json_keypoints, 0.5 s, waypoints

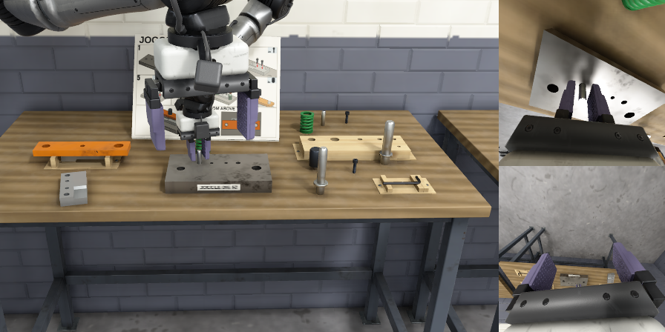R 602 -155 389, 0 0 -100, 0 -100 0, 94. L -26 -9 60, 0 0 -100, 0 100 0, 24. Base. Camera 1181 -300 636, -85 30 -44, 32 95 2
{"right": {"points": [601.8, -154.6, 508.6, 601.8, -97.6, 388.6, 601.8, -211.6, 388.6]}, "left": {"points": [-25.9, -8.9, 180.0, -25.9, 13.2, 60.0, -25.9, -30.5, 59.9]}, "base": [0.0, 0.0, 0.000]}

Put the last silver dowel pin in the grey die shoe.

{"right": {"points": [517.3, -171.1, 479.3, 518.0, -120.2, 359.3, 517.2, -221.9, 359.3]}, "left": {"points": [-46.0, 38.1, 233.5, -40.8, 64.5, 113.5, -51.1, 11.8, 113.5]}, "base": [-0.1, -0.1, 0.000]}
